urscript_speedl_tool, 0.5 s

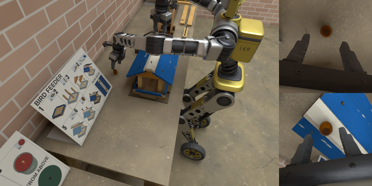R 111 493 942, 0 100 0, 69 0 -72, 52. L -153 706 930, -19 97 12, 52 0 86, 60. Base. Camera 794, 0 72 69, 100 0 0

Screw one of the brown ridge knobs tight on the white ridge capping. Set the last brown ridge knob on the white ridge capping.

speedl(in_tool([0.000, 0.000, 0.000, 0.00, 0.00, -0.01]), a=5) # right
rq_move(135) # right
speedl(in_tool([0.002, -0.001, 0.042, 0.00, 0.00, 0.03]), a=5) # left
rq_move(117) # left
set_base([0.000, 0.000, 0.000])
